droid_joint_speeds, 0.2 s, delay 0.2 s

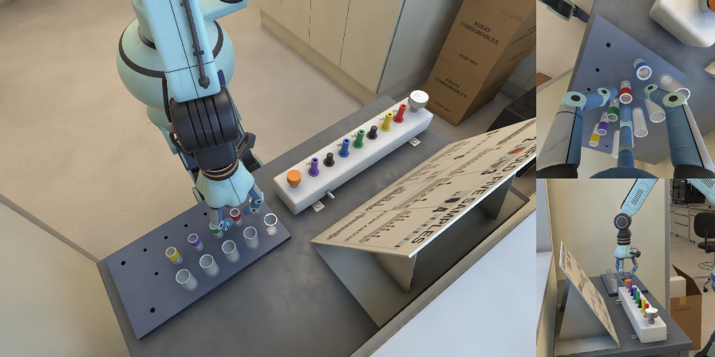R joints 15 33 106 4 34 -18, 456 -123 52, 0 0 -100, 100 1 0, 29, tips 0 -23 146, 19 11 146, -19 11 147. Torso joints 280. Base. Camera 746 -203 592, -48 27 -83, 56 83 -5

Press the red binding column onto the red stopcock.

[0.00, 0.01, 0.00, 0.00, -0.01, 0.00, 0.80, 0.000, 0.000, 0.000, 0.000, 0.000, 0.000, 0.000, 0.000, 0.000, 0.000, 0.000, 0.000, 0.00]
